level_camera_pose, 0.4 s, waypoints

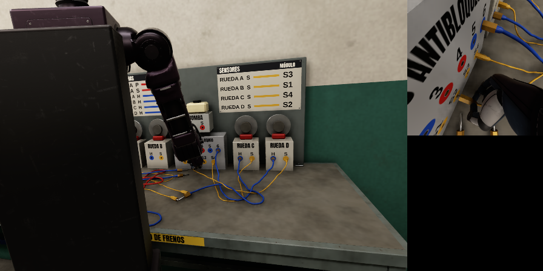R -83 394 1060, -42 73 53, 77 60 -22, 0, tips 13 29 91, 16 46 92, 6 38 53, -8 36 47, -18 35 43. Base. Camera 423, -2 22 97, 100 7 0
R479598515458573553577560478000t500500500i500500500m500500500r500500500l500500500 B500500500

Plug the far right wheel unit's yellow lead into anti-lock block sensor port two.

R479598516458573554577560478000t503514492i502486490r500500501
